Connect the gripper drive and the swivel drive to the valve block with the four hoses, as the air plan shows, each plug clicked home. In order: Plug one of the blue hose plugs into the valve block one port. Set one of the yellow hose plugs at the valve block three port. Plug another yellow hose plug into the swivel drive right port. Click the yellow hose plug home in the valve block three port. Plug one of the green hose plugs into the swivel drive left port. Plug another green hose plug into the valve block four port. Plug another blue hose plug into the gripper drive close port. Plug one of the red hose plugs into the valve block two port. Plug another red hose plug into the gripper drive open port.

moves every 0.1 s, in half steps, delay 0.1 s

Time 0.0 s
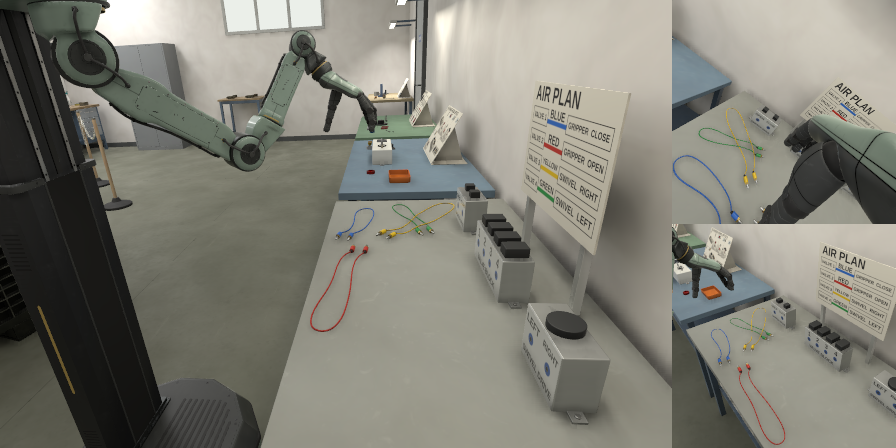C523 R507547557500600500599500488115t519487648i527625649m505626650r484626645e432556525

hold
B504500500
B513500500
B526500500
B537500500
B546500500
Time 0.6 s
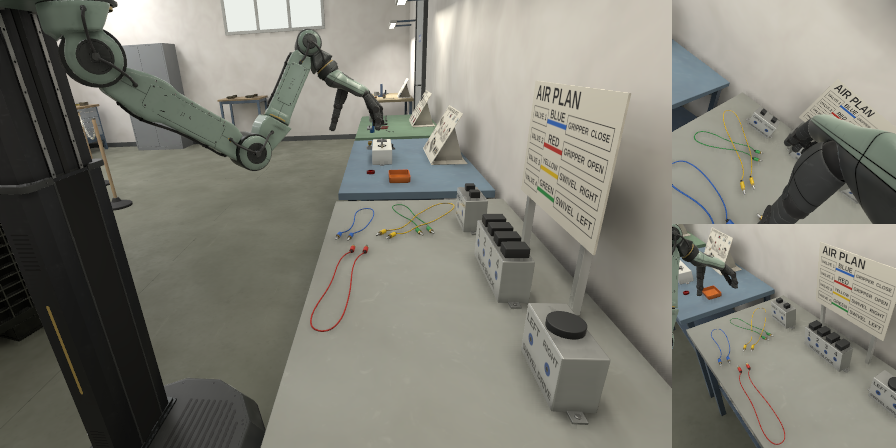C523 R514546556501600500599499488115t519487648i527625649m505626650r484626645e437556524

B551500500
B552500500
B550500500
B545500500
B536500501
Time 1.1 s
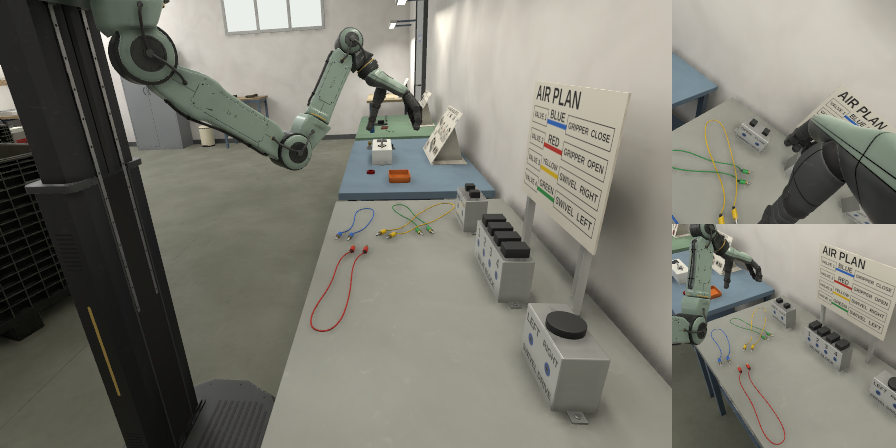C523 R543547553500600500599500488115t519487648i527625649m505626650r484626645e464556521

B525500501
B513500500
hold
hold
hold
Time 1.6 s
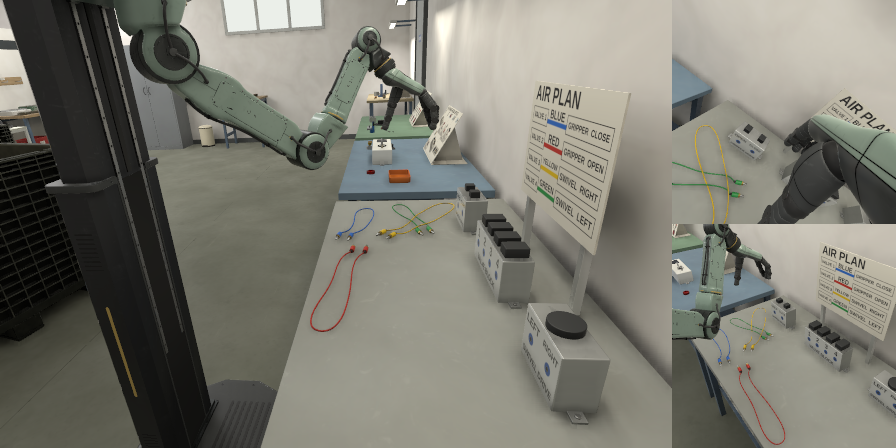C523 R552547552500600500599500488115t519487648i527625649m505626650r484626645e476556520

hold
hold
hold
hold
hold
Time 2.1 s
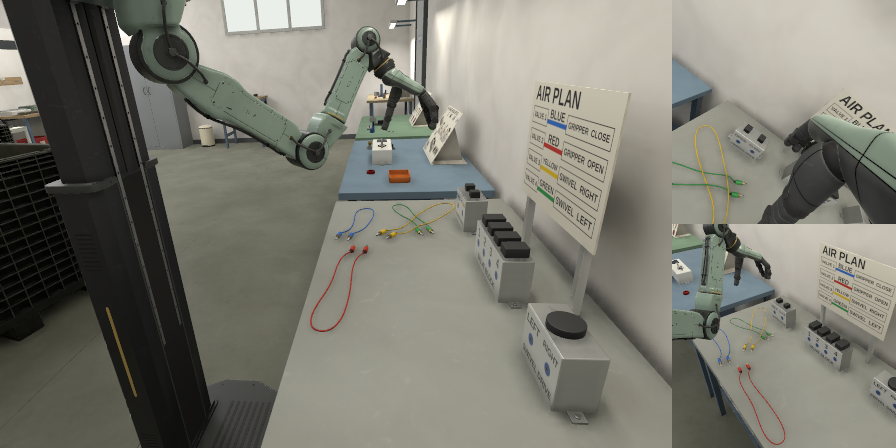C523 R552547552500600500599500488115t519487648i527625649m505626650r484626645e476556520

hold
hold
B500500504
B500500515
B500500528
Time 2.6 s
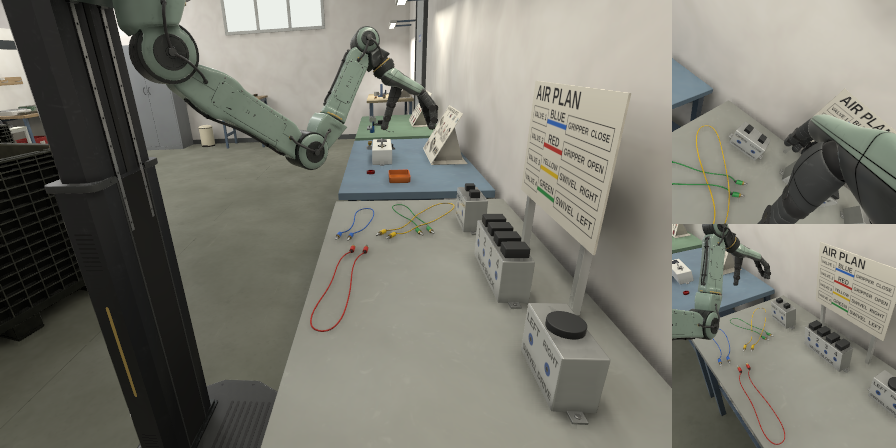C523 R551547553500600500599500489115t519487648i527625649m505626650r484626645e476556520

R498500504 B500500540
B500500549
R497500503 B500500554
B500500557
B500500556
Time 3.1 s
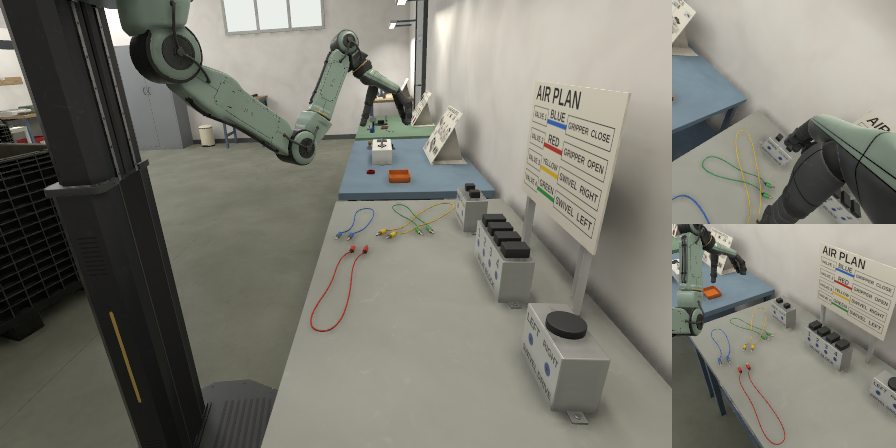C523 R532547584500600500600500509115t519487648i527625649m505626650r484626645e465556536

B500500551
B500500544
B500500534
B500500522
R503500497
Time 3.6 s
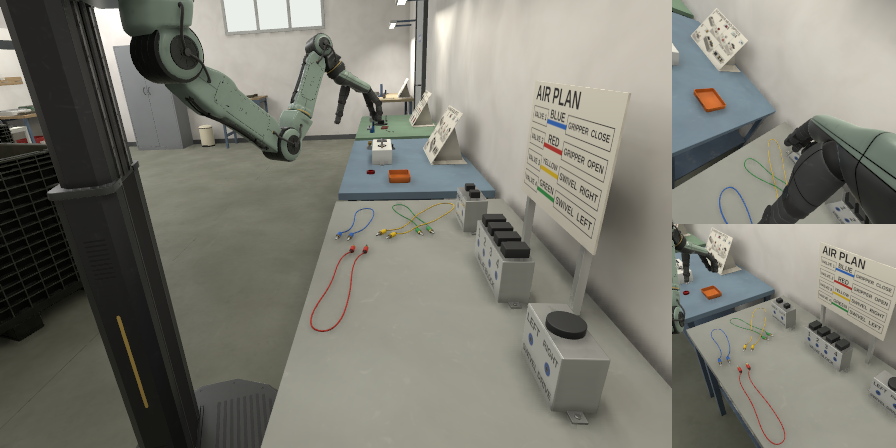C523 R515547603500600500597500523115t519487648i527625649m505626650r484626645e456556546

R504500496
hold
hold
hold
hold
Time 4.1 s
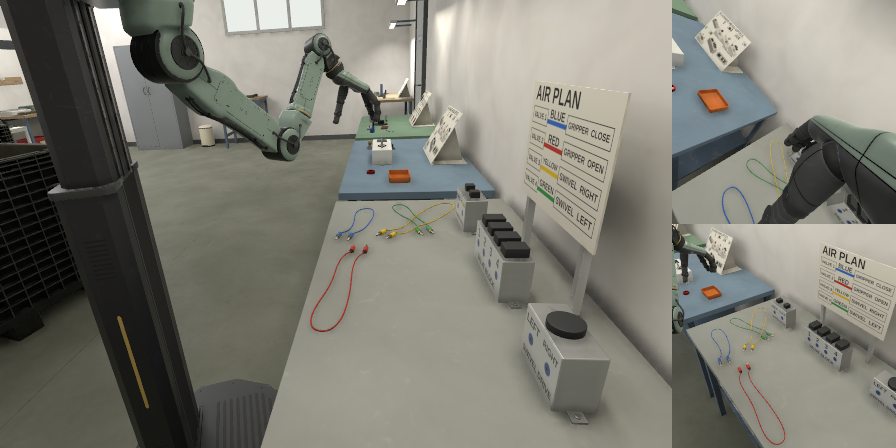C523 R515547604500600500597500524115t519487648i527625649m505626650r484626645e455556547

Rm500499500
Ri498500500m500482500r500490501
Ri495500500m500452485r500456495
Ri493500499m502437458r502427464
Rm503451445r503440441
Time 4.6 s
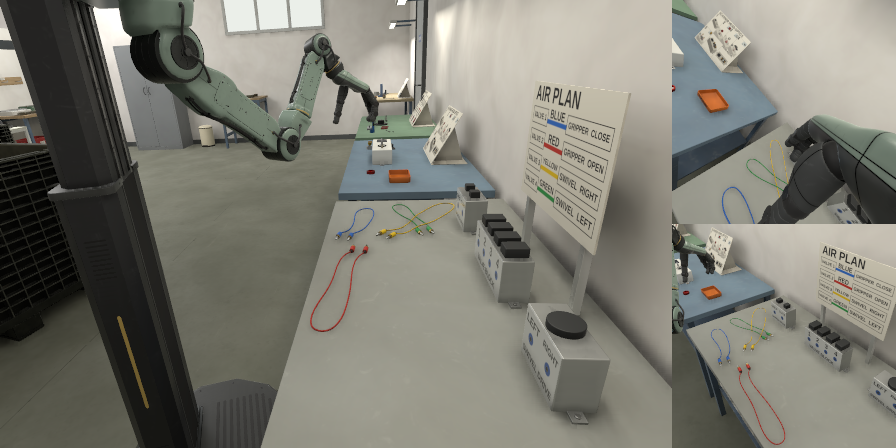C523 R515547604500600500597500524100t519487648i524625649m505588641r484593644e455556547

Rm503478459r503472448
Rr501496472
Rm500499494r500500490
Rr500500495
hold
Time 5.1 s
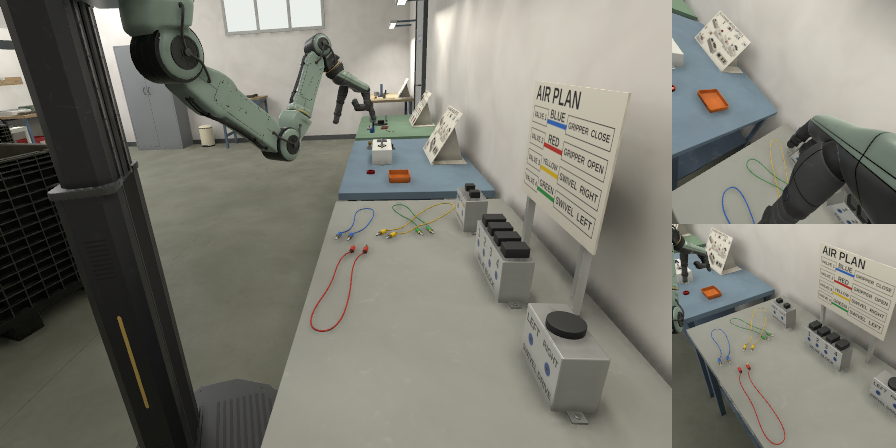C523 R515547604500600500597500524083t520487647i520625648m508553590r487548581e455556547

hold
hold
R502518490503486500500t500502501i500492502
R504538478506470500500t500505501i500488502
R503552465508460503500t500508501i500487501
R502556460510456505500t500510501i500489500
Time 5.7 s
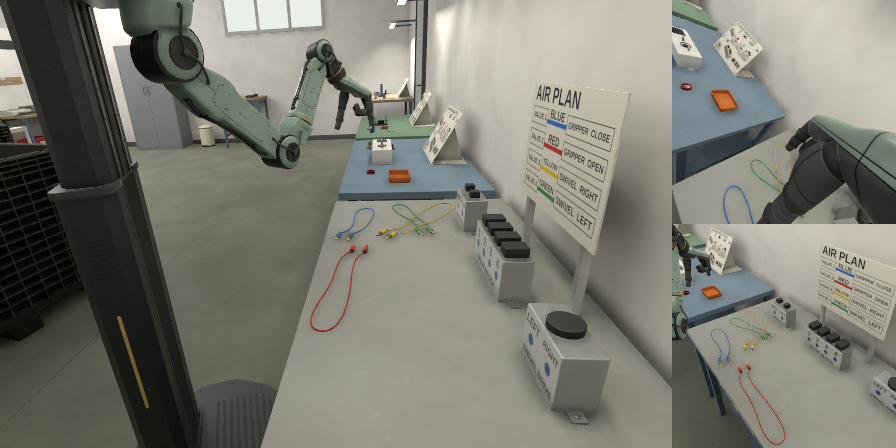C523 R515553601500600502592499538075t520490648i520615650m508553590r487548580e455560542

R501552465508460506500t500510501i500490500
R499540474507468505500t500506500i500490496
R498522486504482504500t500504499i500490491
Rt500503498i501491486
R500500500500500500500t500506499i502491485
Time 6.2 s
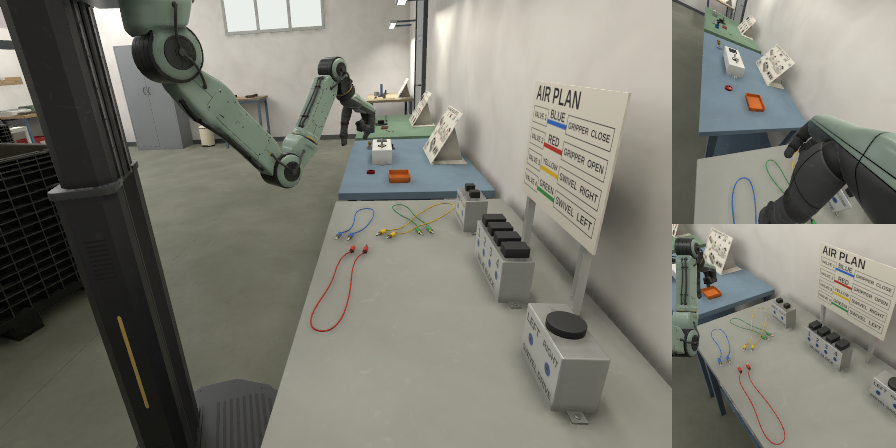C523 R515563594494600507578500563053t520502649i520596643m508553590r487548580e456570527

Rt500508499i502491490
Rt500509495i502491496
Rt500511488i501491499
R501502499t501511482i500495500
Rt502510485i500496500e496494496
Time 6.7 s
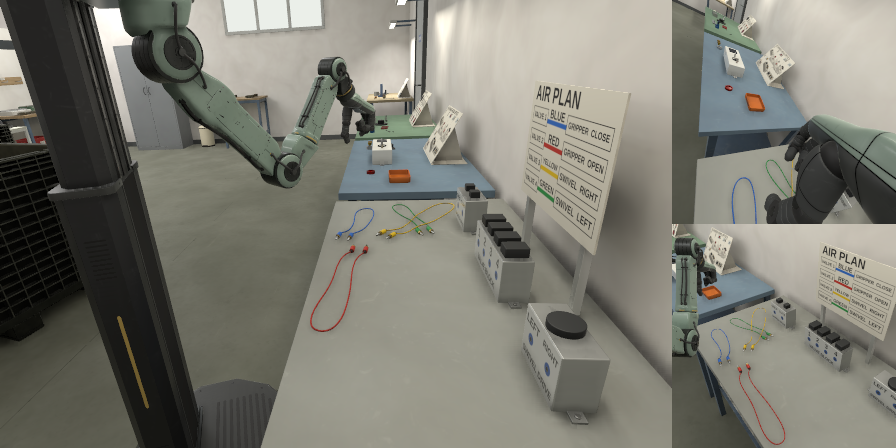C523 R515563594495600507578500562030t520518640i523581631m508553590r487548580e456570527

Rt501510492e492488491
Rt501510498e489486488
Re491488490
R500498500t501503500e493490493
R500498500t500502500
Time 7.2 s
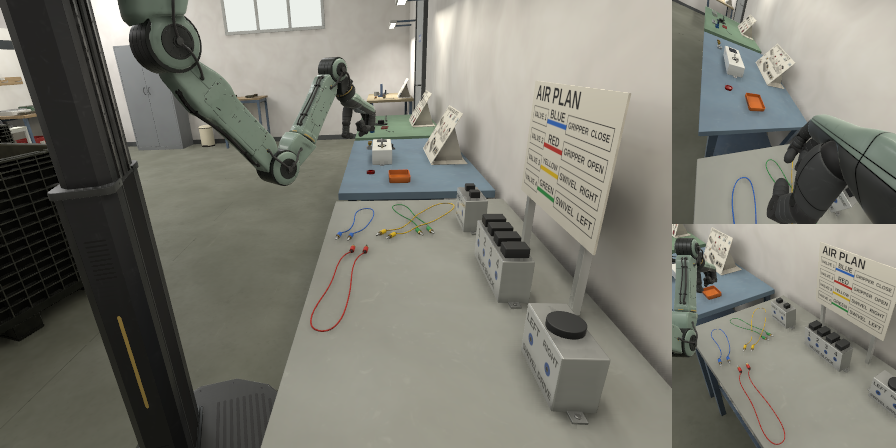C523 R515563594494600507578500562015t522532629i523579631m508552589r487548580e454568525

Rt500499499i500499499
Rt500502498i501496498m500500498r500500498
Rt500501500i500501500m500500501r500501500
R500500500i500501501m500500501r500500501
R500504497500498500500r500500501
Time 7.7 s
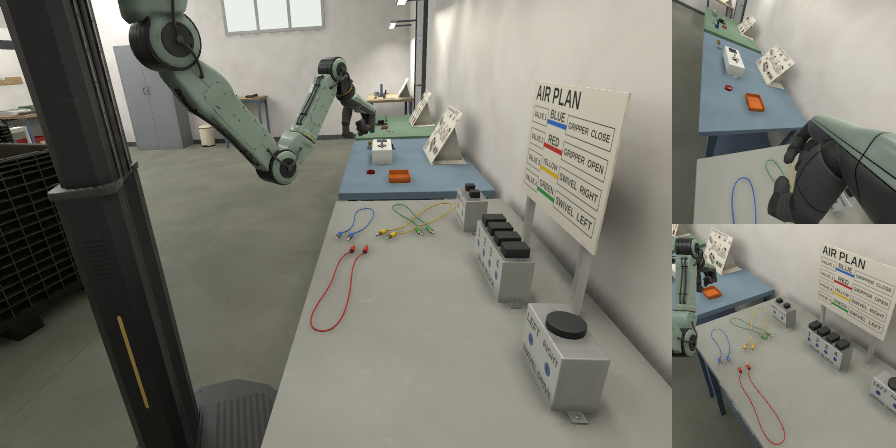C523 R515563594495600507578500562013t522534628i523578630m508552589r487549579e454567525

R499520487503484503500
R501540475505468506500
R502564460508452509500
R504578451508440512500
R503586446506432513500
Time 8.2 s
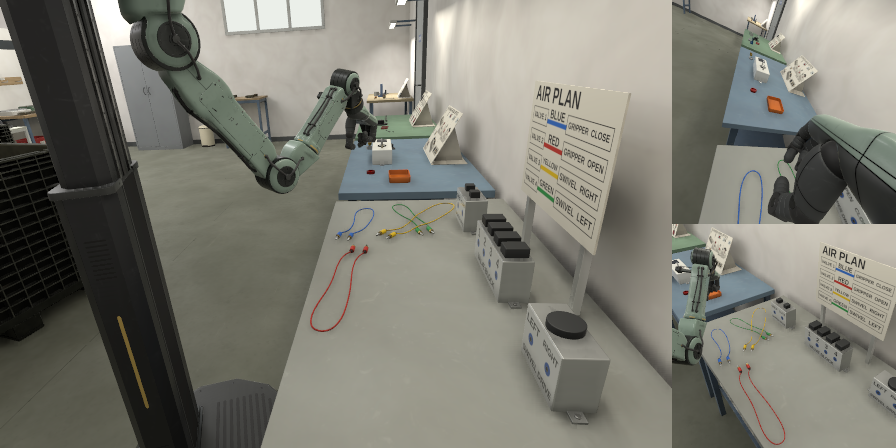C523 R515574588488599508557501582013t522534629i523579631m508552590r487548580e455571517

R502590445508430515500
R502586448506434516500
R503578452504438513500
R504570456501444513500
R501566459499448511500
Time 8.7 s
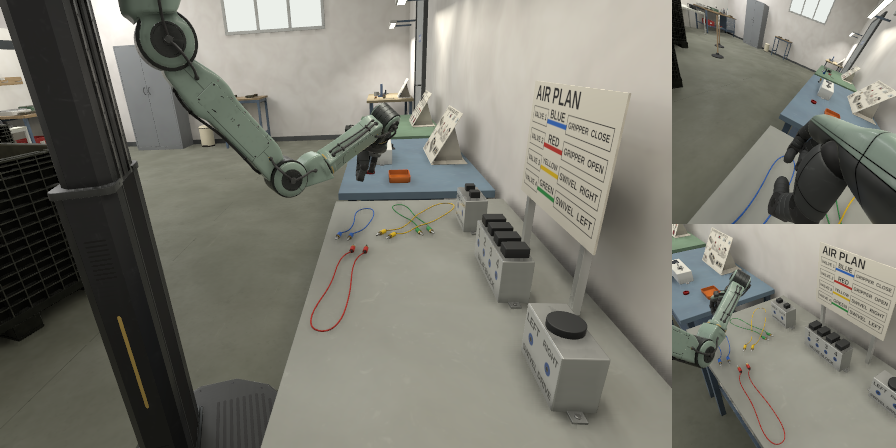C523 R514597573472596499498500600013t522534629i523579631m508552590r487548580e462570507

R499562463498452510500
R499558466497456508500
R502550469497460508500
R500548470495462507500
R500546473496464504500
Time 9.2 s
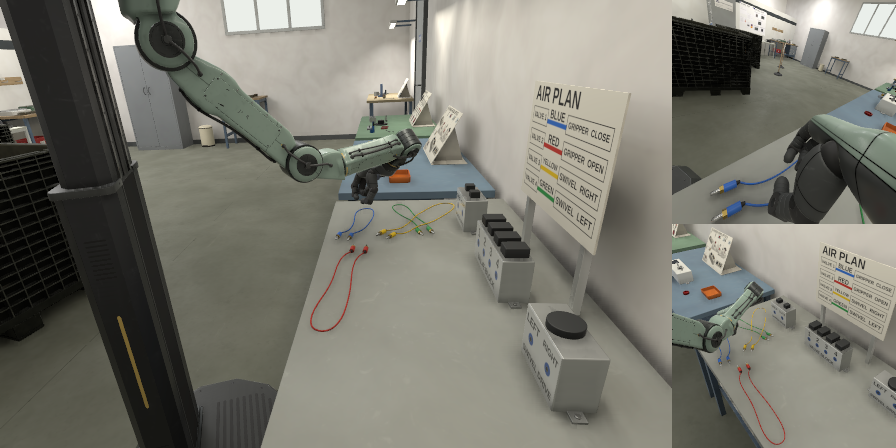C523 R514613563466593484456499590013t522534629i523579631m508552590r487548580e472561510

R500540476496466504500
R500530482497474503500
R499514490499486501500
hold
hold
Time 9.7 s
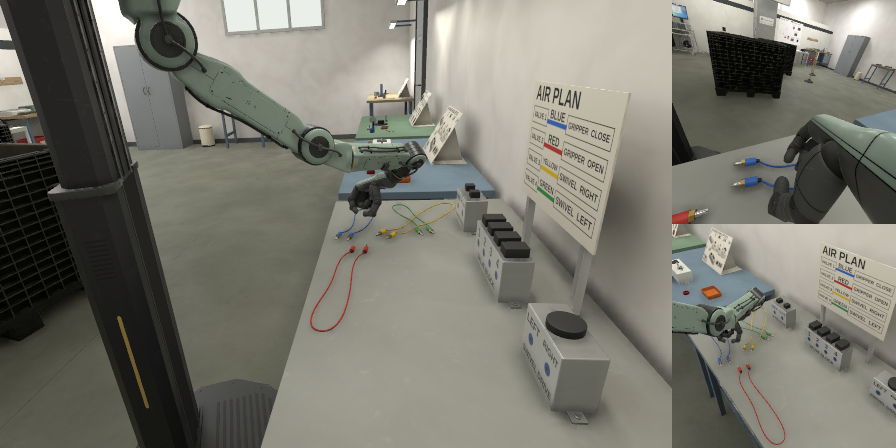C523 R514621557468591474436499577013t522534629i523579631m508552590r487548580e480551515

R500500500
hold
hold
R493510493
R487518485500502500500
R479528479
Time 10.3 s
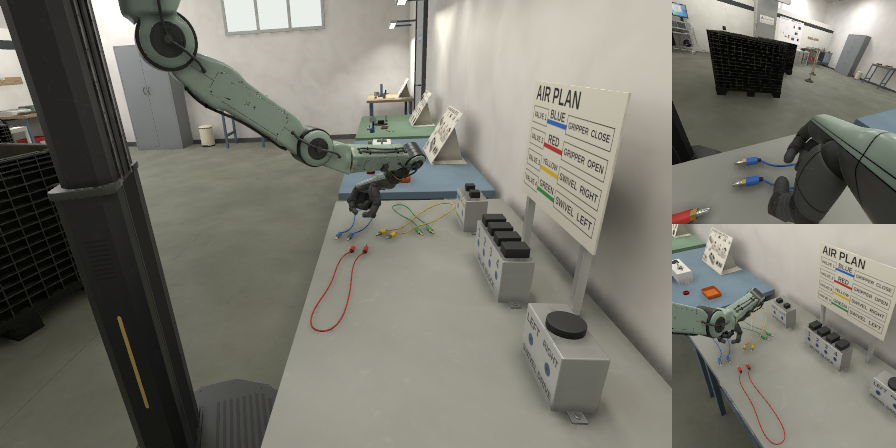C523 R513623556468591474436500577013t522534629i523579631m508552590r487548580e480552515

R476532473
R473538470500502500500
R473538473
R480536480
R489532488
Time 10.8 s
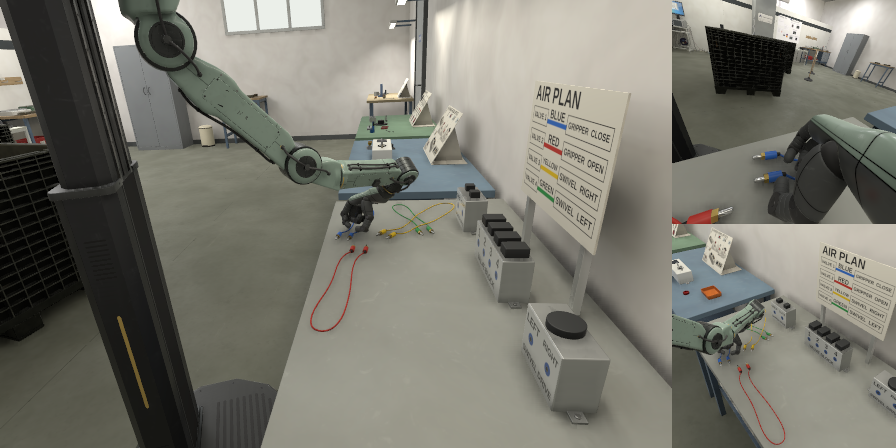C523 R506632549468591475438500578013t522534629i523579631m508552590r487548580e472562509

R495526494
R497522497
hold
hold
hold
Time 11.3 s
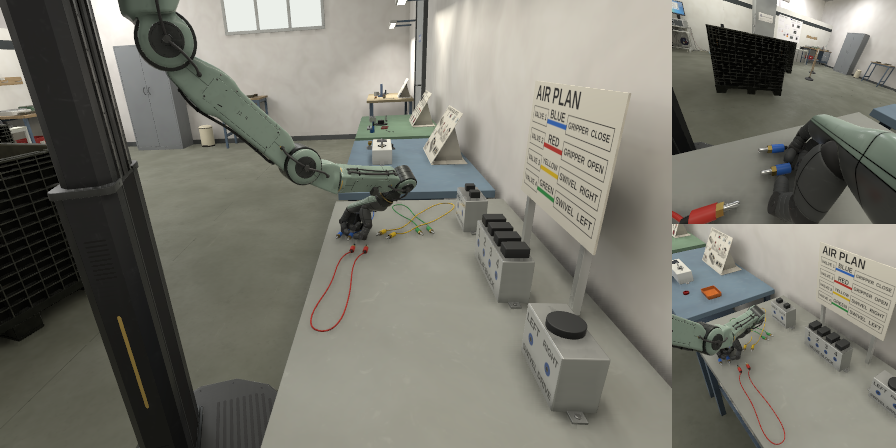C523 R505637548468591475438500578013t523534628i523579631m508552590r487548580e472563508

hold
Ri499501500
hold
hold
hold
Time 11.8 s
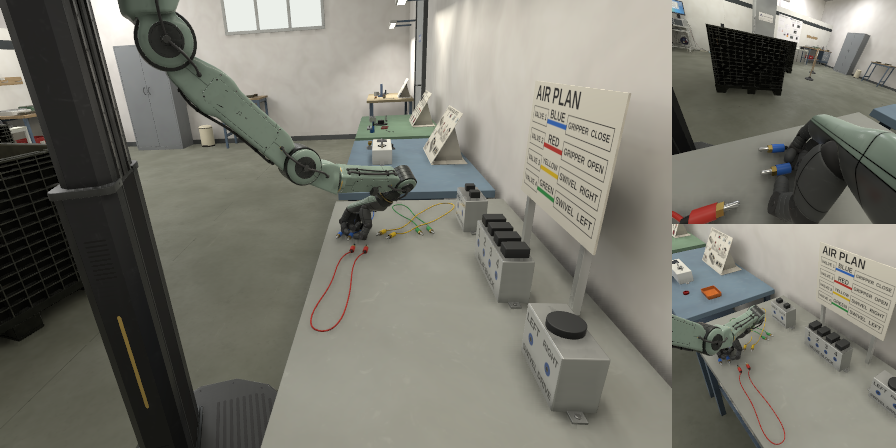C523 R505637548468591475438500578013t523534628i523579630m508552590r487548580e471563508

R496502498t499501500i500499500
R495502497t500505500i501495500
R495502497500500500500
Ri500495500
Ri500495500
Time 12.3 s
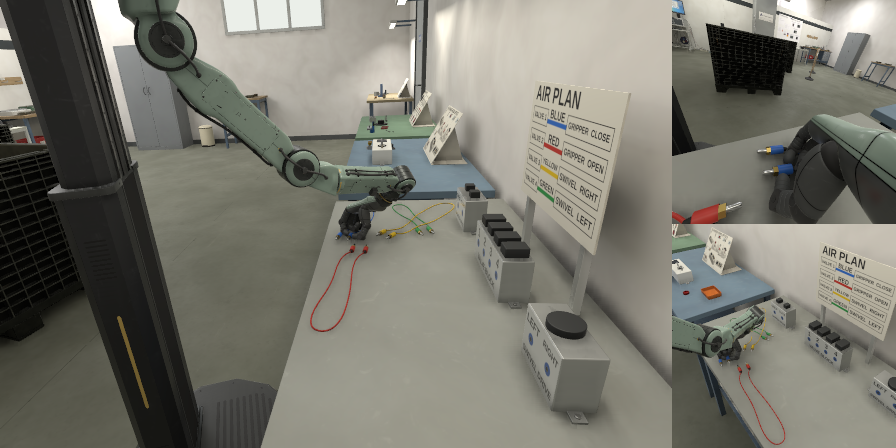C523 R505638548468591475438500578007t523538628i524575631m508552590r487548580e470564508

Ri501495500
Rt500502500i501495500
Rt500503499i501495498m500500499r500500499
Rt501514493i502486492m500500497r500500497
Rt503523487i505478485m500499496r500500496
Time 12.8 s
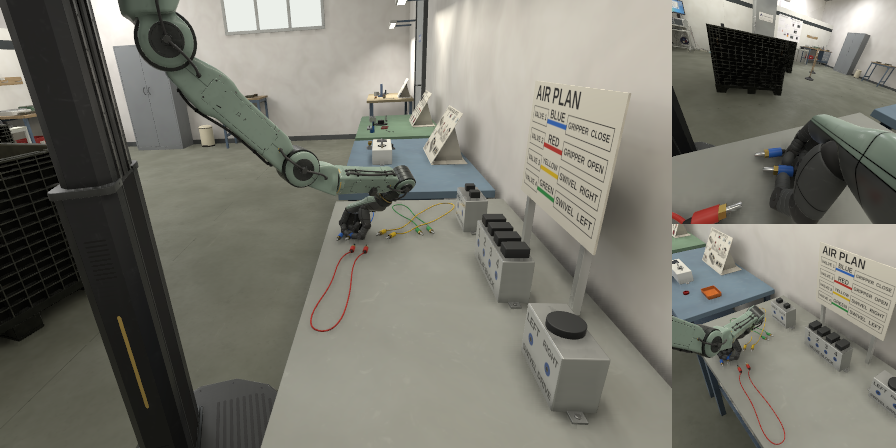C523 R505638548468591475438500578003t523540628i525570630m508552589r487548579e470564508

Rt503524487i505478486m500500496
Rt502520490i504482490m500500496r500500497
Rt501516493i503485493m500500496r500500497
Rm500500496r500500497
R500500500t501520489i504481489m500500496r500501497
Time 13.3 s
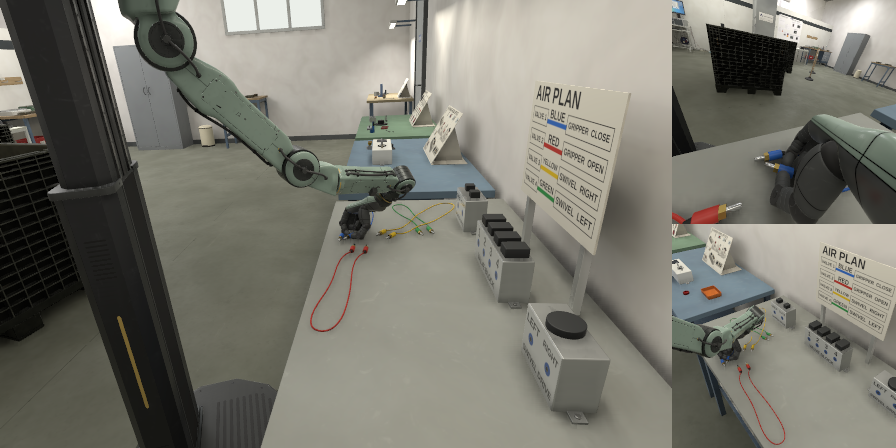C523 R505638548468591475438500578000t524541629i525568630m508552582r487549574e470564508

R500490500t502523487i505479487m500500496r500501497
R504478499500504500500t502525485i505477485m500500496r500501497
R512468495500520500500t502522488i504479488r500501497
R522464491499540499500t501518490i503483490m500501497r500501497
R532466485499558499500t501514493i503486493r500501497
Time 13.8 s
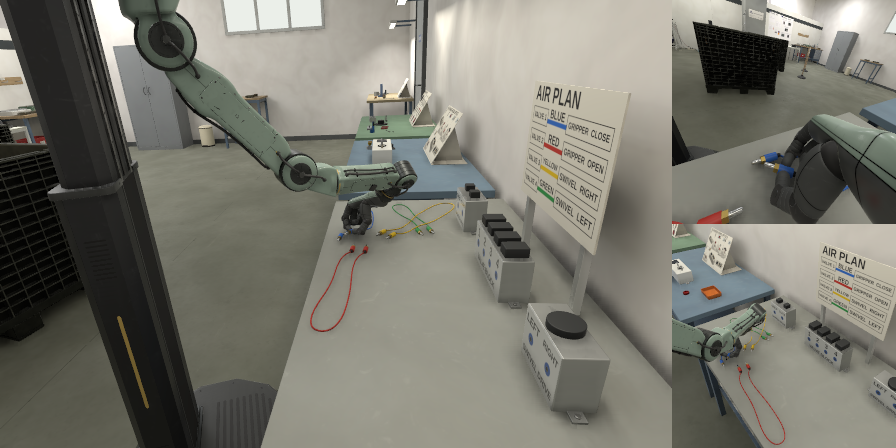C523 R506632547466592478446500584000t523542629i525568631m508552577r487550569e469566506

R539466481500570500500t501517491i502484491m500502498r500501498
R538466477499576501500t502520489i499482489m500501500r500501499
R536466471497578500500t504522486i498481487
R533468465497580500500t505524485i502478485r500501501
R532470464497580500500t506527483i504476482
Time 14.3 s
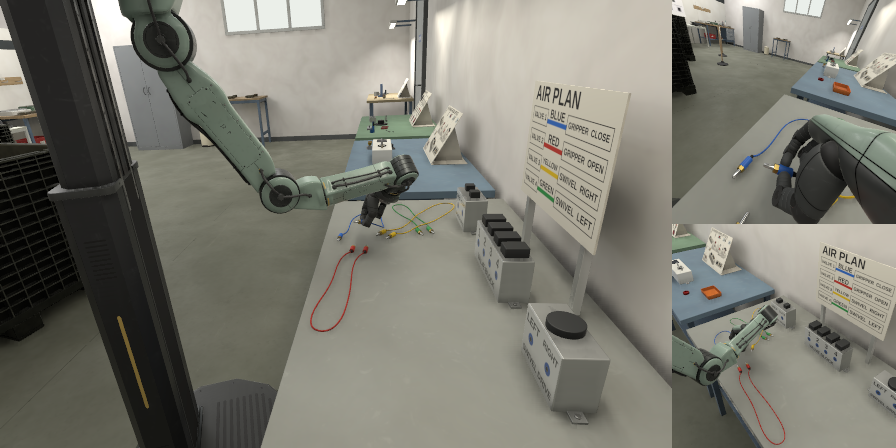C523 R516622542460592503512503599000t521542629i526568631m508554575r487552566e458576492

R535474464497578500500t505526483
R535480464499578501500
R536484462499578501500t504526484
R537488464497578503500
R539492463497578503500
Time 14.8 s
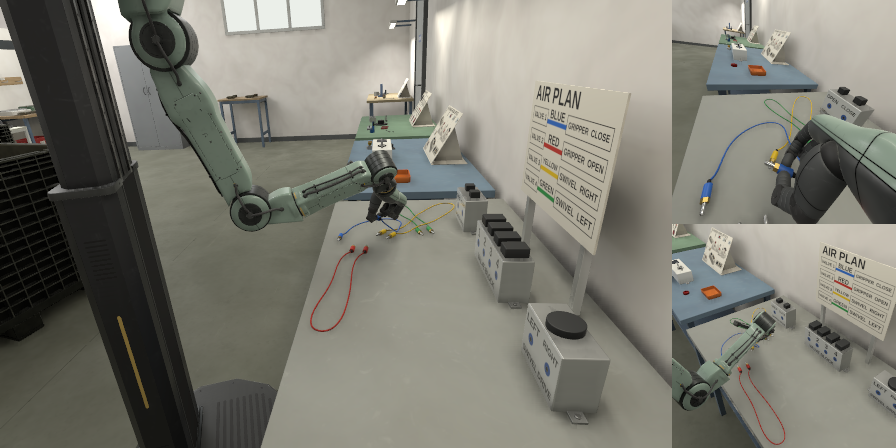C523 R527616533471591528577505564000t523542629i525568631m508554575r487552567e441584485

R539496463497578500500
R540498464497576500500
R539500465499572501500
R537502467499570501500
R537504470499570501500
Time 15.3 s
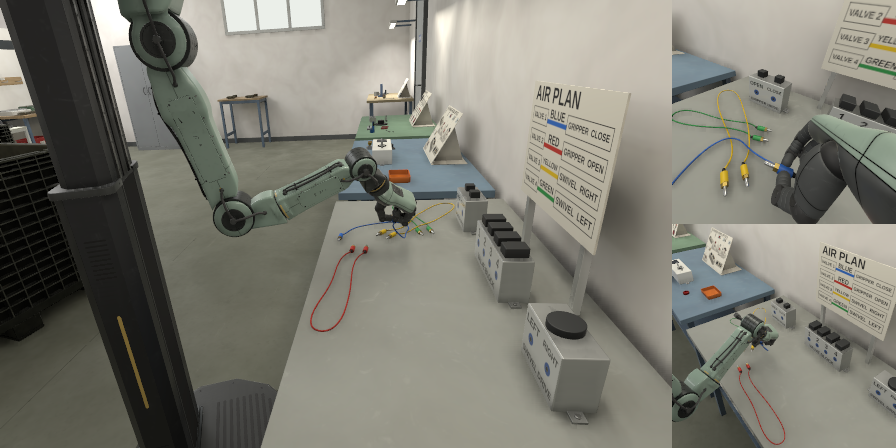C523 R538615523494591541600508497000t523542629i525568631m508554575r487552567e431586484

R537502470499568501500
R537502470499568501500
R538504471499570501500
R538506471500570503500
R540506472500570503500
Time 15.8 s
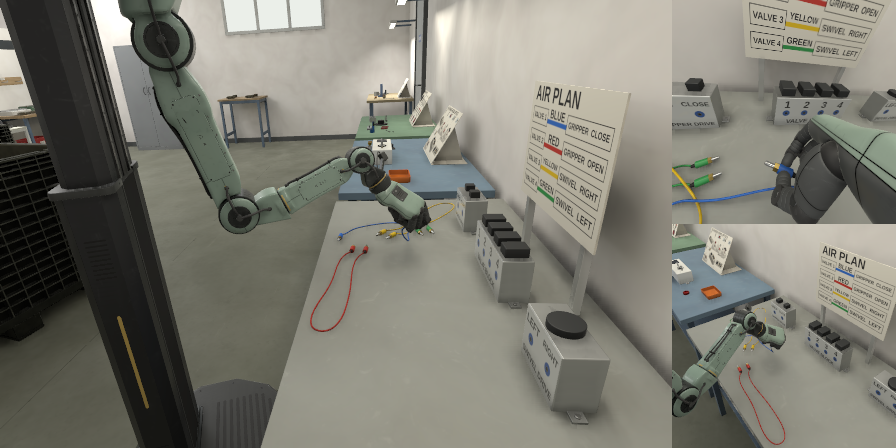C523 R550616515518591537577511437000t523542629i525568631m508554575r487552567e432586487

R540510472500574503500
R540512472500574503500
R540514472500574503500
R543516473500572503500
R544520477499562501500
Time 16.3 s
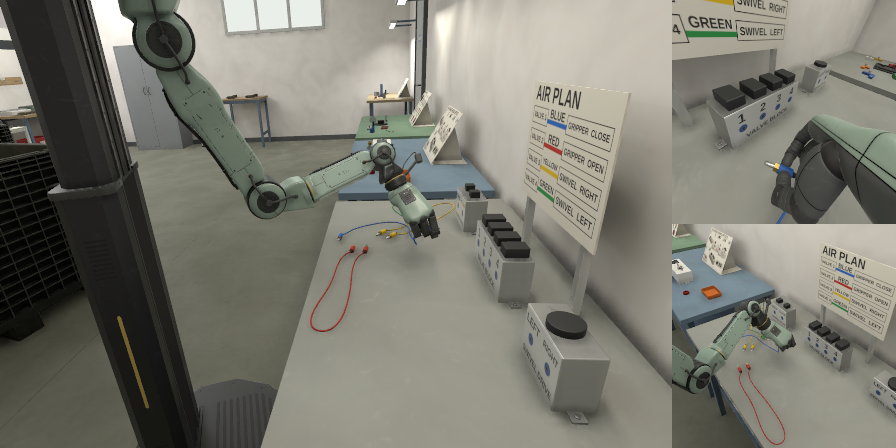C523 R561619506537591520518514403000t523542629i525568631m508554575r487552567e448580495

R545522478499548501500
R543522483500538503500
R542520487501524501500
R539520492500512500500
R523512496
